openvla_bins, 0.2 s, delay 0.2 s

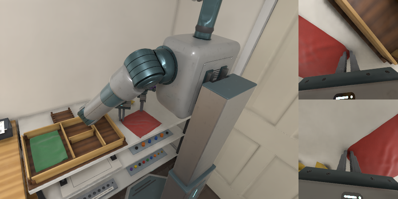R -68 82 1390, -12 82 56, 3 56 -83, 12. L -213 151 1257, -12 82 56, -99 -10 -7, 12. Base. Camera 855, 12 -82 -56

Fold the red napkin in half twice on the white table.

127 128 128 127 127 127 7 128 128 128 128 127 130 7 128 128 128
